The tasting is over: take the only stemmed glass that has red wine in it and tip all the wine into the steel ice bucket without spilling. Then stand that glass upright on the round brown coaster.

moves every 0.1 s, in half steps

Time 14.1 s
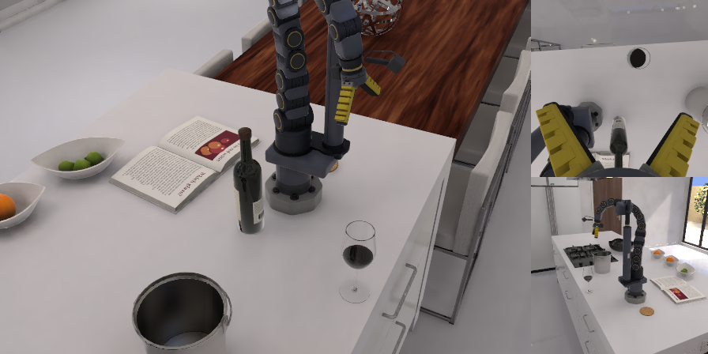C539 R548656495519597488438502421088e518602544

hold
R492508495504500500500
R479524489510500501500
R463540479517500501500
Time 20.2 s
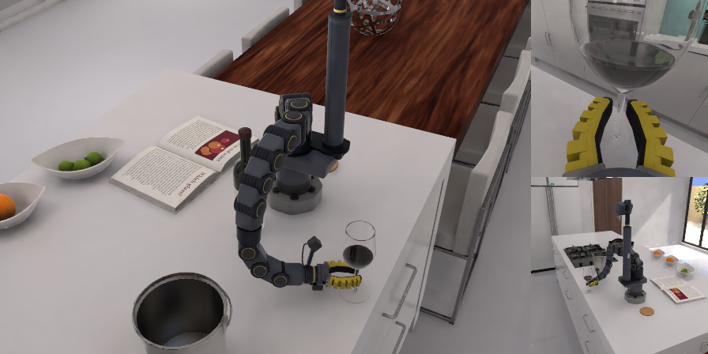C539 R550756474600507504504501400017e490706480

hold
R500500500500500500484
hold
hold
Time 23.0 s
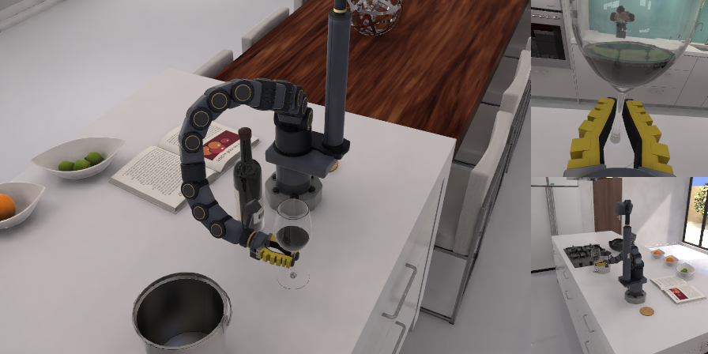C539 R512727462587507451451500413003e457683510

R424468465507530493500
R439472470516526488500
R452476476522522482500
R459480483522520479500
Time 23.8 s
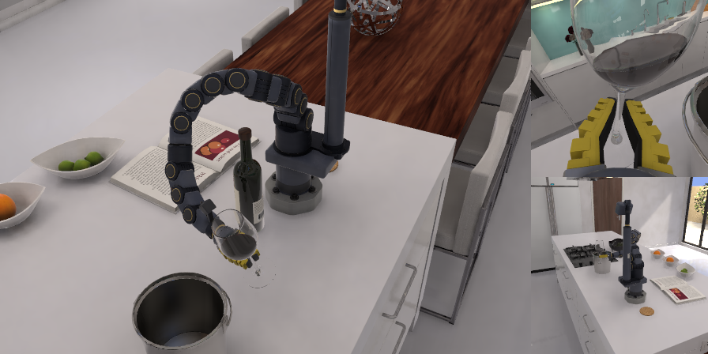C539 R490717453568506427430536438003e451676518

R472482494510512489500
R476480496506510494500
R480482498502508496500
R486488500
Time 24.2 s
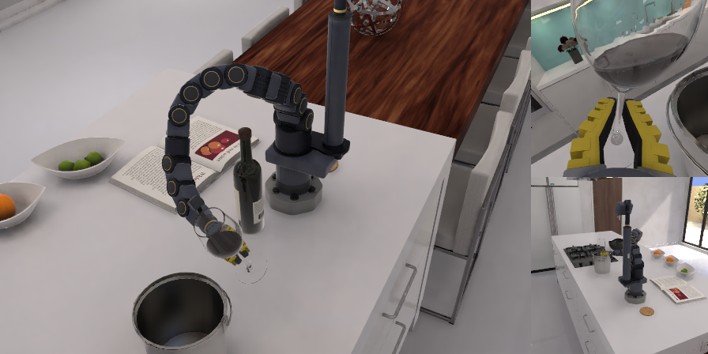C539 R485713452563506423428542445003e450673522

R496496500500502500500
R500498500
hold
R500500500
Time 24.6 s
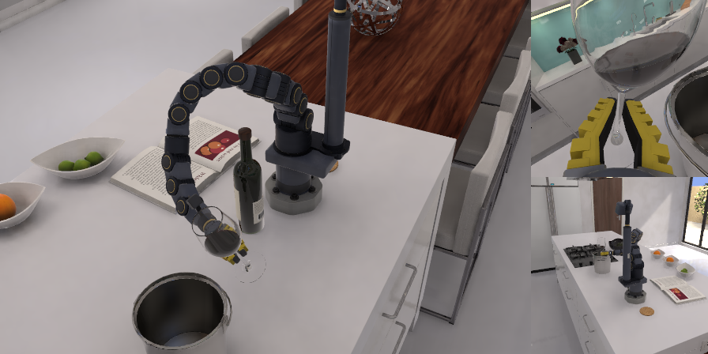C539 R484713452563506422428542445003e450673522

R500500500502500499500
R500500500505500492500
R500500500510500486500
R500500500516500480500
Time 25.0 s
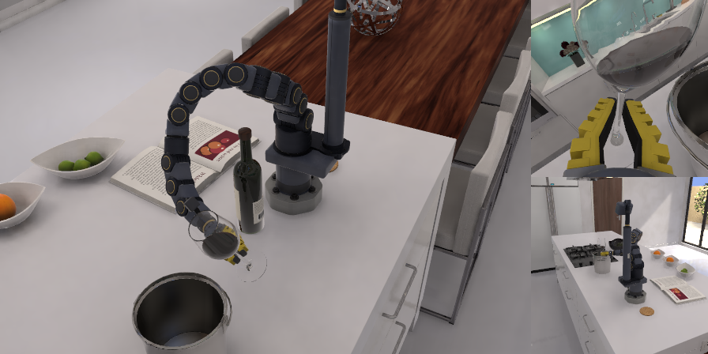C539 R484713452563506423431551448003e450673522

R500498500519500474500
R500498500521500473500
R500498500521500473500
R503498501520500471500
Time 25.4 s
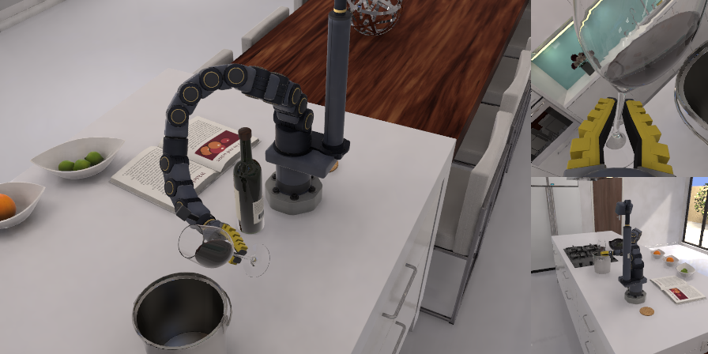C539 R484713452564505424444572458003e450672520

R503498501521500470500
R501498502521500473500
R501500502518500477500
R504500502517500478500
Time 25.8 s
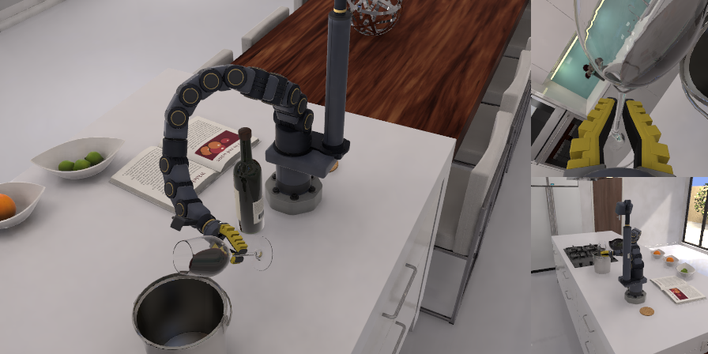C539 R485713453565504424461587470003e450672519

R504500502515500479500
R503500501514500482500
R501500502514500482500
R501498502514500482500
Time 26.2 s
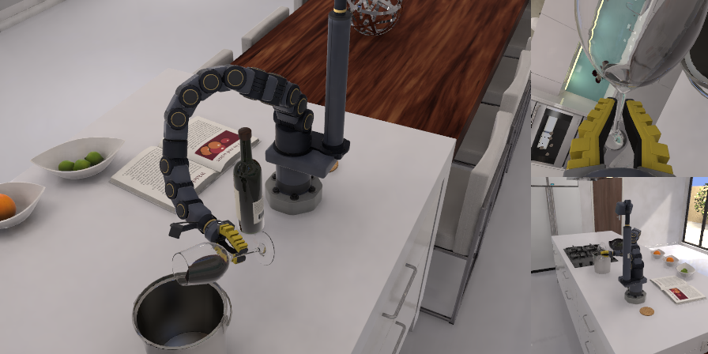C539 R485713453566502425475595481003e449672518

R503496501513500483500
R503494501513500483500
R500492500514500482500
R497488499514500482500
